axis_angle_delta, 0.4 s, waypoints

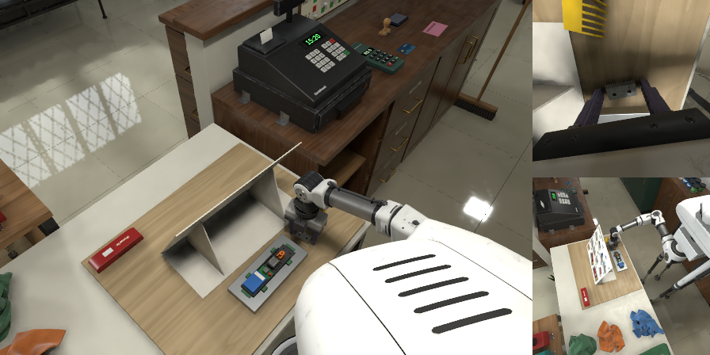R 536 -407 29, 0 0 -100, -98 -18 0, 62. Base. Camera 202 131 1004, 44 -49 -75, -75 -66 0

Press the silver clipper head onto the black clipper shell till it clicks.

position: 0.0 0.0 0.0; gripper: 3.5
